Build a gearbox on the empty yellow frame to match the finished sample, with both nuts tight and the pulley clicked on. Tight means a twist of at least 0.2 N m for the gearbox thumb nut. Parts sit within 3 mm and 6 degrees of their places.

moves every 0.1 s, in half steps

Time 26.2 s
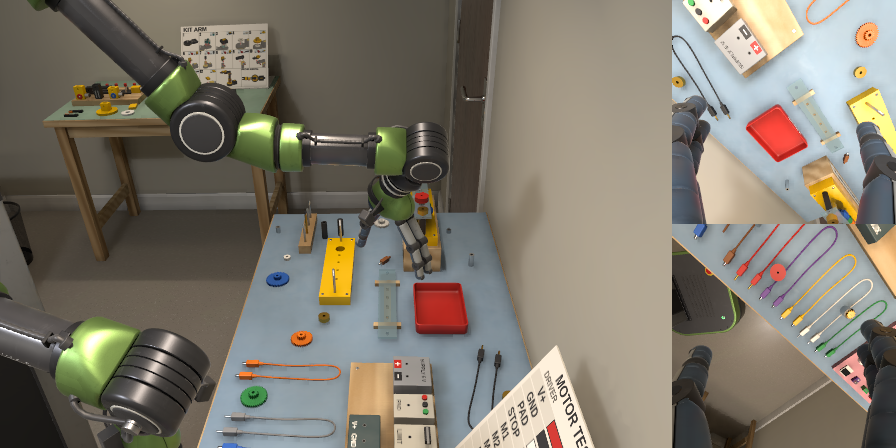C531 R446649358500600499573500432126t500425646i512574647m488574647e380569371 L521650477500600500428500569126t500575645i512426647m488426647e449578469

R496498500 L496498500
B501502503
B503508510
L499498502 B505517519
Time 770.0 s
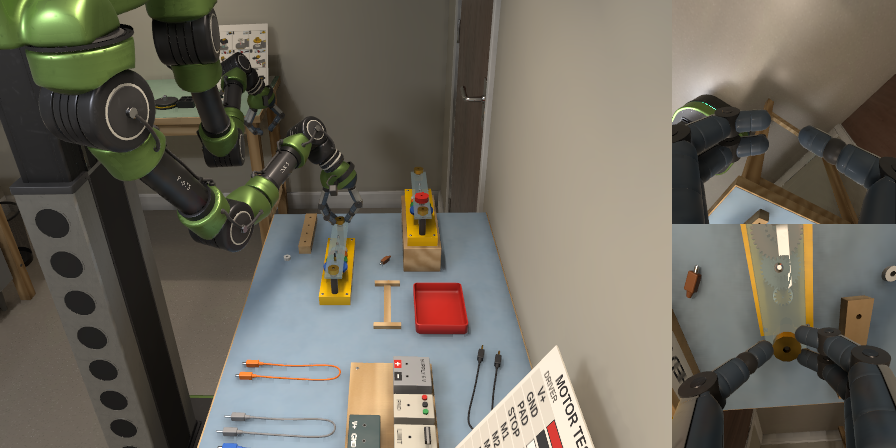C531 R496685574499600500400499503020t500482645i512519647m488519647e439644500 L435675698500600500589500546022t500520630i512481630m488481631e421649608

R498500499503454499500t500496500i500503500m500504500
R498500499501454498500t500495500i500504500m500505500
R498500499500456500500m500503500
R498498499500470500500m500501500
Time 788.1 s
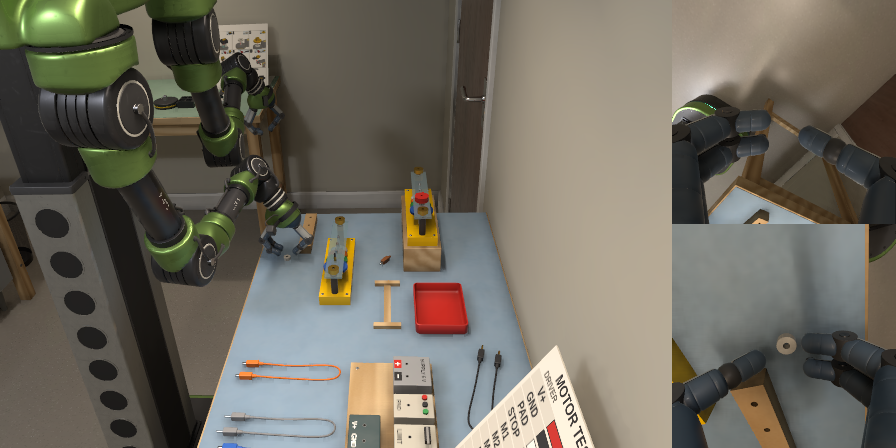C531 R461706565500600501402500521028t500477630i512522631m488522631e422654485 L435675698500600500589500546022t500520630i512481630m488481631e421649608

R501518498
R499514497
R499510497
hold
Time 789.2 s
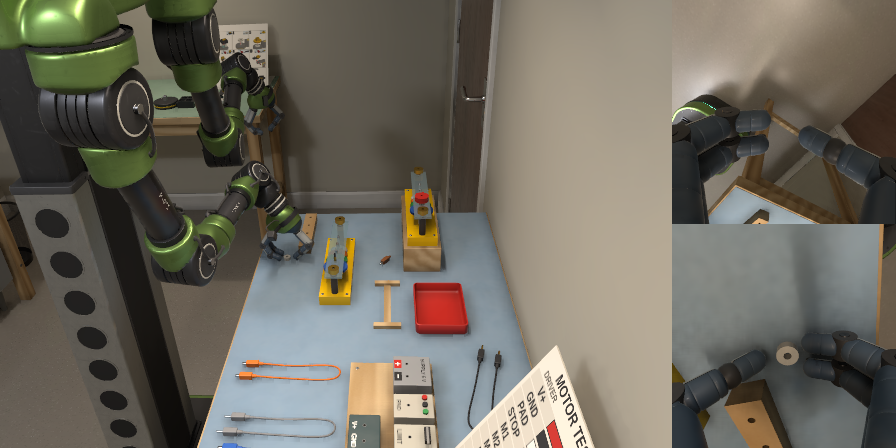C531 R461710565500600500402500521028t500477630i512522631m488522631e422654485 L435675698500600500589500546022t500520630i512481630m488481631e421649608

R499502497
R499502497
hold
R499504497
hold
R498502499
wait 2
Rt500504501i500494500m500495500
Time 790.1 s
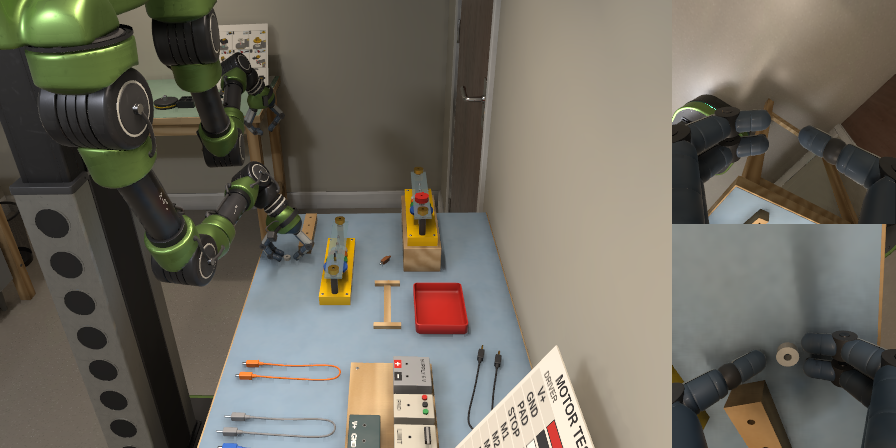C531 R461710565501600500402500521028t500477629i512522631m488522631e422654486 L435675698500600500589500546022t500520630i512481630m488481631e421649608

R499500497
Rt500505500m500494499
Rt500505500i500494500m500494500
Rt500505500i500494500m500495500
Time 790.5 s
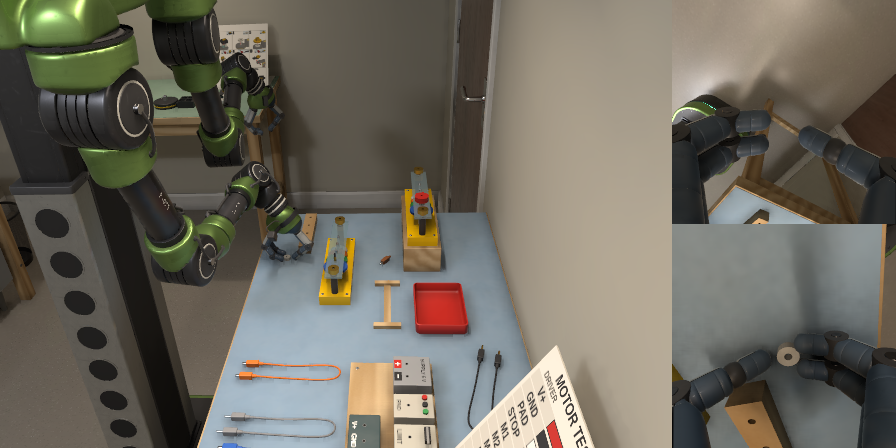C531 R461710565500600500402500521017t500482629i512515631m488516631e422654485 L435675698500600500589500546022t500520630i512481630m488481631e421649608

Rt500505500i500494499m500495500
Rt500505500i500494499m500495499
Rt500505500i500495500m500495500
Rt500501499i500499499m500499499
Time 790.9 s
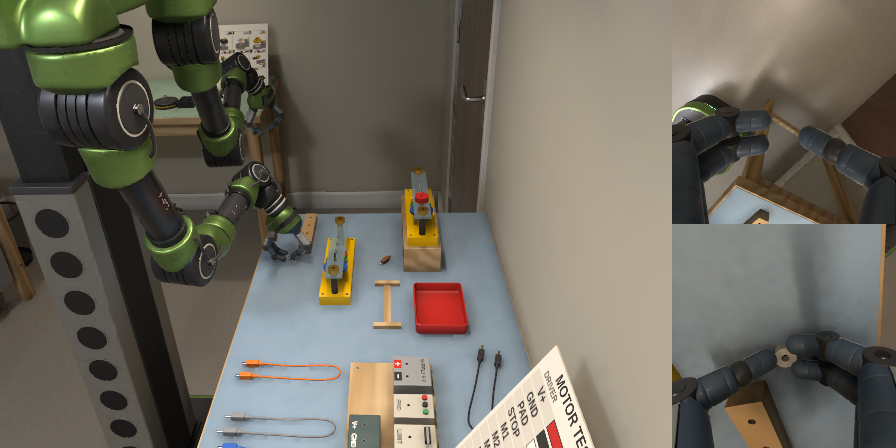C531 R461710565500600500402500521008t500486630i512510631m488512631e422654485 L435675698500600500589500546022t500520630i512481630m488481631e421649608

Rt500503498i500498498m500498498
R498502499t500504497i500497497m500497497
Ri500497498m500497498
hold
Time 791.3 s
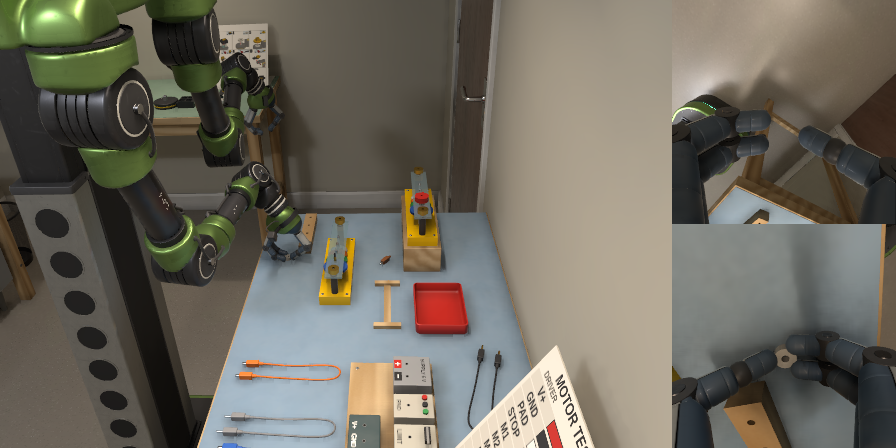C531 R461710565500600500402500521008t500486629i512510630m488512630e422654485 L435675698500600500589500546022t500520630i512481630m488481631e421649608

hold
R499498497
R499496497
R499492497
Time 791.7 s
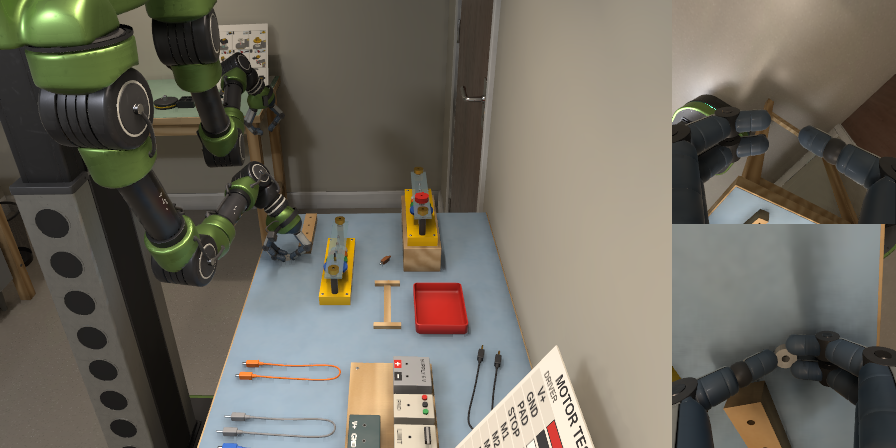C531 R461710565500600500402500521008t500486629i512510630m488512631e422654485 L435675698500600500589500546022t500520630i512481630m488481631e421649608

R498488499
R498486499
R498484499
R499484497
